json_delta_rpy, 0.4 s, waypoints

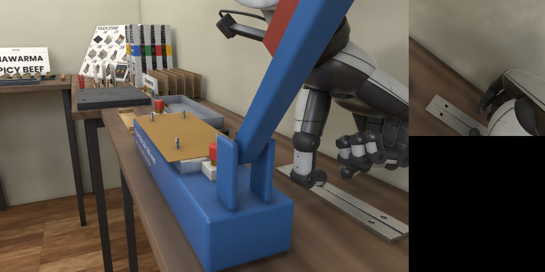R 718 -228 15, 0 0 -100, 100 3 0, 16, tips 24 40 154, 25 92 156, 9 62 105, -14 57 93, -30 55 85. Base. Camera 411 -507 205, 37 88 -31, 92 -39 0

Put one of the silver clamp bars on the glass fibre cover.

{"arm": {"position": {"x": -19.7, "y": -2.3, "z": -0.4}, "rotation": {"roll": -0.4, "pitch": 0.1, "yaw": -1.0}, "grip": 0.12, "thumb": {"thumb_x": 0.0, "thumb_y": -0.2, "thumb_z": 0.1}, "index": {"index_x": -0.1, "index_y": 0.3, "index_z": 0.3}, "middle": {"middle_x": 0.0, "middle_y": 0.0, "middle_z": 0.2}, "ring": {"ring_x": -0.1, "ring_y": 0.3, "ring_z": 0.6}, "little": {"little_x": 0.7, "little_y": 0.1, "little_z": -0.5}}}
